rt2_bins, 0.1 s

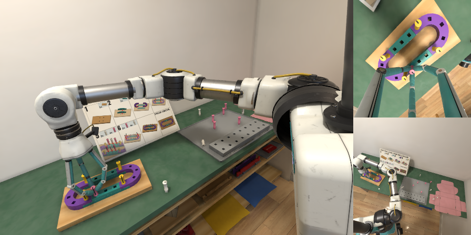R 615 122 867, -1 3 -100, -96 29 1, 7, tips 0 -10 199, 8 5 199, -9 6 199. Base. Camera 159 288 1271, 48 -76 -44, -87 -49 -11

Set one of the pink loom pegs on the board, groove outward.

0 128 128 128 128 128 128 247 128 122 130 137 133 132 118 134 132 128 128 128
